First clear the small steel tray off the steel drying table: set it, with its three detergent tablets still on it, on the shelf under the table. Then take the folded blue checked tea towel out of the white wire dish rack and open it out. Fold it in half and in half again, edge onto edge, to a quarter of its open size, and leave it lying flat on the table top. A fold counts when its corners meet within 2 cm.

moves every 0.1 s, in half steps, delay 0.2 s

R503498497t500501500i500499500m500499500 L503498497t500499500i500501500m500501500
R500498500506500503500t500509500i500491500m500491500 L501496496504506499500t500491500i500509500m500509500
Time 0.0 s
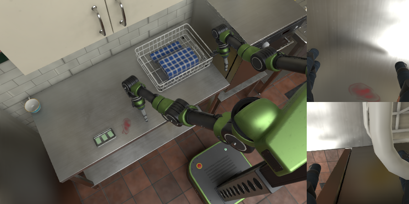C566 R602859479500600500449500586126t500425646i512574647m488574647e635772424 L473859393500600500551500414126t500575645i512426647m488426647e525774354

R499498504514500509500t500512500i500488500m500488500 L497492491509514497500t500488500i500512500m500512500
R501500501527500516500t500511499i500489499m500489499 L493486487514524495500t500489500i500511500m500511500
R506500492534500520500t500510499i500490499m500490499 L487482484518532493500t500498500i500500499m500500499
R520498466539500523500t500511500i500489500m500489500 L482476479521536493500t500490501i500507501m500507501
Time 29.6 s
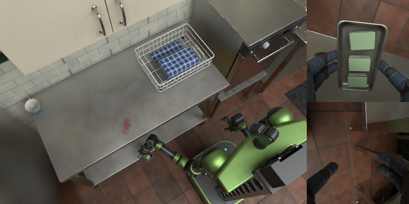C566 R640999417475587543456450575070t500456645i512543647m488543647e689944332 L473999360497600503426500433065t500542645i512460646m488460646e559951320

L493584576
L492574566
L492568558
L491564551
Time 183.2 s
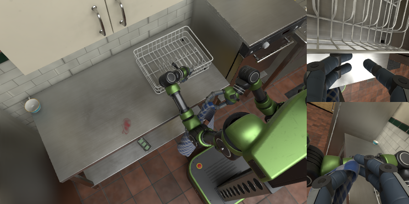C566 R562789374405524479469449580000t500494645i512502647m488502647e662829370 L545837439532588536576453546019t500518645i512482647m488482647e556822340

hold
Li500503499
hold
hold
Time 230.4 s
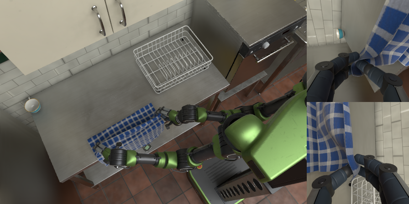C566 R501830380424547545469413538000t500494645i512502647m488502647e621816364 L418831330427547550533588465000t500505645i512494648m488495647e535821310

R457402579 L457400579
R458402577 L457400579
R457404579500500503500 L457402579501500501500
R457404579 L457404579503500503500
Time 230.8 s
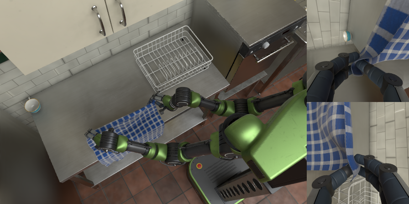C566 R493814393425550542465415539000t500494645i512502647m488502647e609808370 L410814343428550547536586463000t500505645i512494648m488495647e522813315

R458410577 L458410577
R459416576501502501500 L459416576
R462424573 L461422572
R462428573503500503500 L461426572503500503500
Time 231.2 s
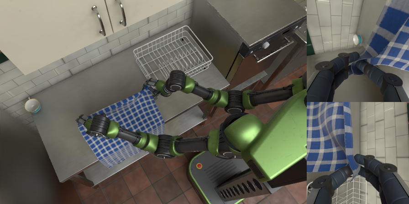C566 R485798406424549542466415539000t500494645i512502647m488502647e599797377 L402799357427549548535587464000t500505645i512494648m488495647e510803322

R462430573 L462430573
R461432574503500506500 L461432574503500506500
R461432574 L461432574
R459434573503500506500 L459432573503500506500
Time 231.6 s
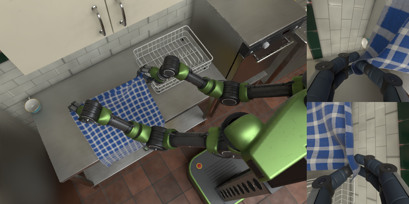C566 R478786419424548543467414538000t500494645i512502647m488502647e591785384 L395787369427548548534587465000t500505645i512494648m488495647e502793329

R461432574 L461432574503500506500
R461436572504500504500 L459434573504500507500
R467440566 L467440566
R474452553501500504500 L472450552
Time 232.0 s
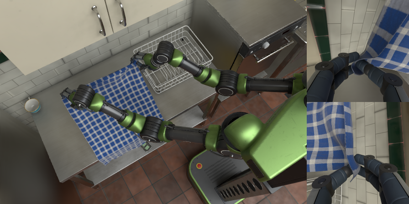C566 R470776431423546544469412537000t500494645i512502647m488502647e585771390 L387776382425545549532589466000t500505645i512494648m488495647e495780336

R485466534 L487466532
L494482514500500500500
hold
hold
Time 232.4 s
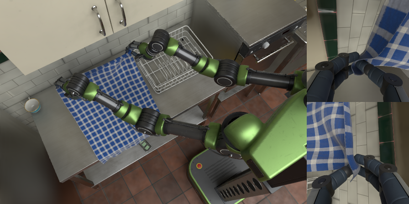C566 R465768441422544544471412537000t500494645i512502647m488502647e582757396 L382768391425543549530590467000t500505645i512494648m488495647e491769342

hold
hold
hold
hold
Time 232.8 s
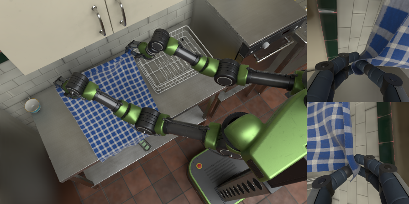C566 R465768440422544544471412537000t500494645i512502647m488502647e582756396 L382768391425544549530589467000t500505645i512494648m488495647e491768342

R507498499 L507496499
hold
hold
hold
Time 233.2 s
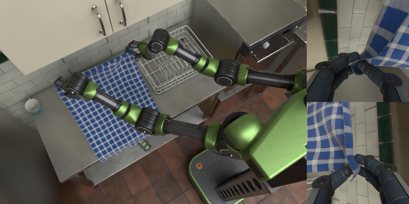C566 R465768441422544544471412537000t500494645i512502647m488502647e582756396 L382768391425544549530589467000t500505645i512494648m488495647e491768342

R506498497 L504498499
hold
hold
hold
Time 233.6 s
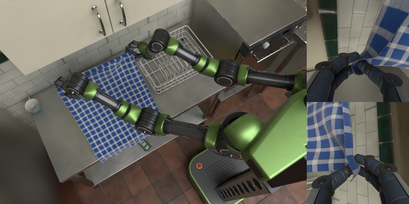C566 R465768440422544544471412537000t500494645i512502647m488502647e582756396 L382768391425544549530589467000t500505645i512494648m488495647e491768342

hold
hold
hold
hold
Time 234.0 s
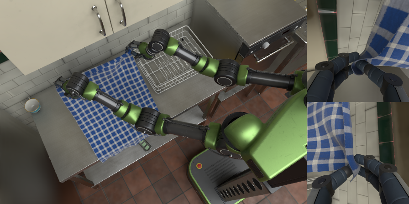C566 R465768440422544544471412537000t500494645i512502647m488502647e582757396 L382768391425544549530589467000t500505645i512494648m488495647e491768342

R496508518504496504500 L494506517504498504500
R484518538507494510500 L483516537507496507500
R475526555510492516500 L474524553508494509500
R472528560511490520500 L470526560508492509500
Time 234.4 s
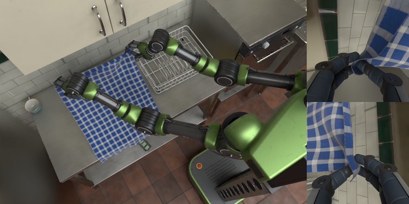C566 R464769441421543544472411535000t500494645i512502647m488502647e582756396 L382769392424543549530590468000t500505645i512494648m488495647e491768342

R472530560514490523500 L470528560510492510500
R474530556517490526500 L471528559510492513500
R484526549517492523500 L474526553511494514500
R494522540514492520500 L477520548511494514500
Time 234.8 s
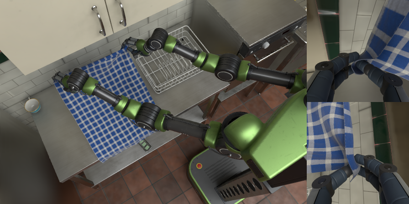C566 R458774452414531542480406528000t500494645i512502647m488502647e583753401 L376774403420536548526593474000t500505645i512494648m488495647e492765346

R505512526510494513500 L487514532
R508504511
L504500501501498501500
hold
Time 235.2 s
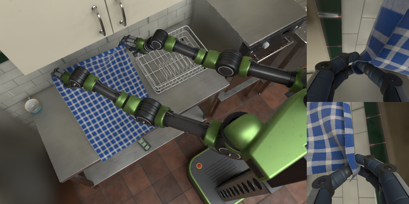C566 R455777459410518540489403520000t500494645i512502647m488502647e583749404 L371778411417528547521596480000t500505645i512494648m488495647e492760350

hold
L504496496
hold
hold
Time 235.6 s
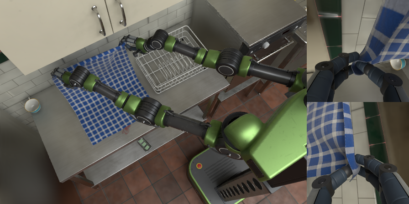C566 R455777459410518540489403520000t500494645i512502647m488502647e583748405 L371778411416528547521596480000t500505645i512494648m488495647e492760350

hold
hold
hold
L507496496
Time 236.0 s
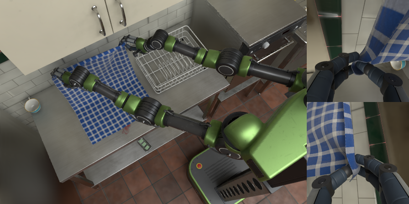C566 R455778459410518540489403520000t500494645i512502647m488502647e583748405 L371778411416528547521596480000t500505645i512494648m488495647e492759350

L509494494
hold
hold
hold
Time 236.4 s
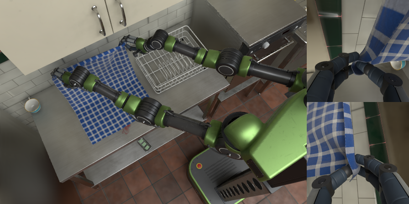C566 R455778459410518540489403520000t500494645i512502647m488502647e583748405 L371778410416528547521596480000t500505645i512494648m488495647e492760350

hold
hold
hold
hold
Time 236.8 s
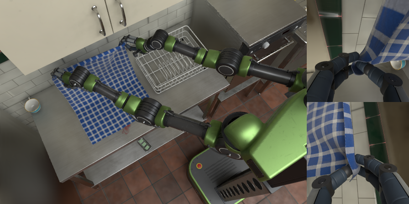C566 R455778459410518540489403520000t500494645i512502647m488502647e583748405 L371778410416528547521596480000t500505645i512494648m488495647e492760350

hold
hold
hold
hold
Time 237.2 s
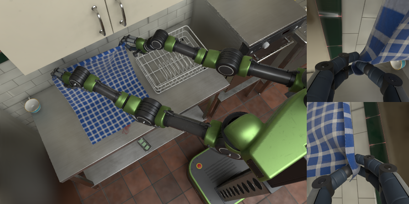C566 R455778459410518540489403520000t500494645i512502647m488502647e583748405 L371778410416528547521596480000t500505645i512494648m488495647e492760350

hold
hold
R516524490499502501500 L511524492497502500500
R520552483499504501500 L516552485494502500500
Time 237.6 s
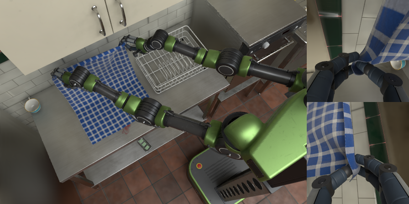C566 R455778459410518540489403520000t500494645i512502647m488502647e583748405 L371778410416528547521596480000t500505645i512494648m488495647e492760350

R523584478497504500500 L521580479492504497500
R523592475496504499500 L522590476490504493500
R523598475492506497500 L523594475489504491500
R524598473490506496500 L524598473487506490500
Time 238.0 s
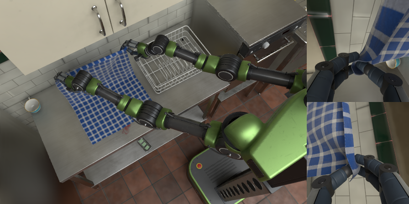C566 R457787457411518541490403521000t500494645i512502647m488502647e585758403 L373787408417530547521595477000t500505645i512494648m488495647e493765349

R526596469487508490500 L529596469486506491500
R530594462486508486500 L530594462485508490500
R536590451480508477500 L537592452482508487500
R543588438478508471500 L542588440479510484500
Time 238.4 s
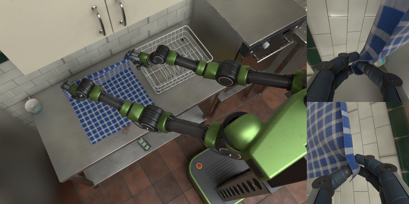C566 R460804453413525543487405528000t500494645i512502647m488502647e586766401 L376804404421538547526592469000t500505645i512494648m488495647e495772347

R548582431476508467500 L546584430478510480500
R550582426476510464500 L548582426478510480500
R550580426476512467500 L549580424478510480500
R550580426479514470500 L549580424478508483500
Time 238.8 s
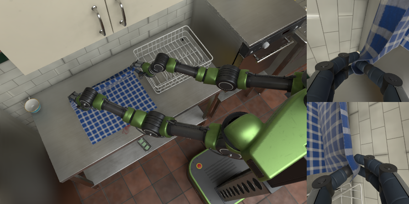C566 R466820443421544543473412540000t500494645i512502647m488502647e587771397 L383820394428551546532584457000t500505645i512494648m488495647e498781343

R552578427481514474500 L549578427480508486500
R550574429483514477500 L548576431482508487500
R549570433485514481500 L548572431483510488500
R547570434486514483500 L546570433485510490500
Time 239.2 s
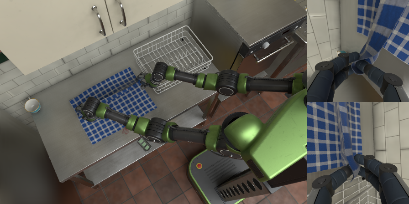C566 R473835431433562542463424553000t500495645i512502647m488502647e587774392 L391834381436564543538575445000t500505645i512494648m488495647e501789338

R547568437487514484500 L547570434486508491500
R547568437487514487500 L547570434486506491500
R547568437489512489500 L546568436487506493500
R547568437489512491500 L545566437487506493500
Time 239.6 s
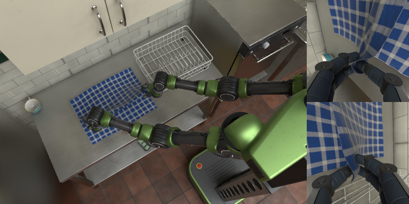C566 R481847420444571542460432562000t500495645i512502647m488502647e588779387 L398847370442571540539567437000t500505645i512494648m488495647e506796333

R542558443490512493500 L540560444487506496500
R536548454492512497500 L533548454490506498500
R523528472494508500500 L523530472
hold
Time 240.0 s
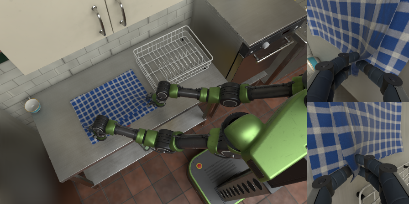C566 R488859410451577541462438569000t500495645i512502647m488502647e592787382 L405859359446576537539561431000t500505645i512494648m488495647e511803328

hold
hold
hold
L504496499
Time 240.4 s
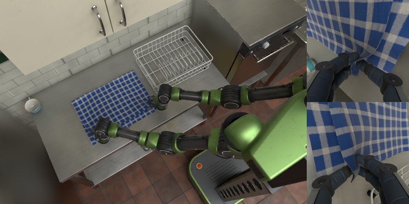C566 R490862407452577541463440571000t500495645i512502647m488502647e594790381 L407862357447576536538560429000t500505645i512494648m488495647e514806327

hold
R504496499
hold
hold
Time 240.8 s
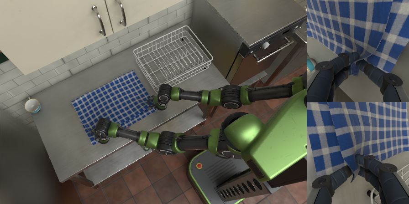C566 R490862407452577541463440571000t500495645i512502647m488502647e594790381 L407861357447576536538560429000t500505645i512494648m488494647e514806327

R510500490 L509502489
R516504479 L514504480
R522508471 L519508471
R522508471 L520508472
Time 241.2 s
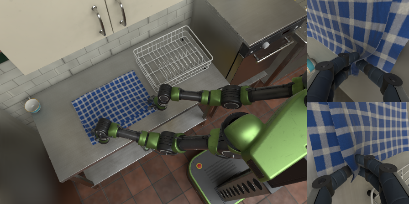C566 R490862407452577541463440571000t500495645i512502647m488502647e594791381 L407862356447576536538560429000t500505645i512494648m488495647e514806327

R519506479 L516504479
hold
hold
hold
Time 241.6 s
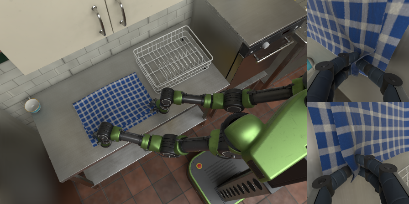C566 R493863402452577541463440571000t500495645i512502647m488502647e598796378 L410863352447576536538560429000t500505645i512494648m488495647e517809324

hold
hold
L500498500
hold
